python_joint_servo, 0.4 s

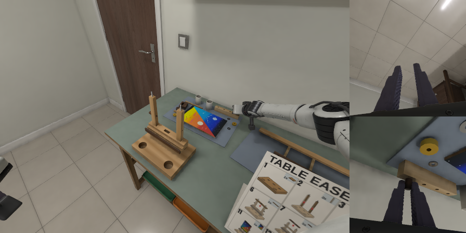R joints 73 51 -111 44 -126 16 -115, 673 -629 837, 68 -35 -64, 46 89 0, 13. L joints 114 58 -112 135 -103 97 -35, 387 307 1013, 27 36 -90, -92 36 -13, 24. Torso joints 400. Base. Head -20 40. Camera 150 -29 1379, 72 -26 -64, -34 -94 0
right.servo_j([1.266, 0.897, -1.938, 0.771, -2.196, 0.279, -2.012])
right.gripper.move(0.013)
left.servo_j([1.990, 1.015, -1.951, 2.360, -1.796, 1.689, -0.616])
left.gripper.move(0.024)
torso.move(0.400)
base.move(0.000, 0.000, 0.000)
head.move(-0.350, 0.697)

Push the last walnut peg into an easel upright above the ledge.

right.servo_j([1.449, 1.006, -1.997, 0.967, -2.117, 0.399, -2.094])
right.gripper.move(0.000)
head.move(-0.347, 0.698)
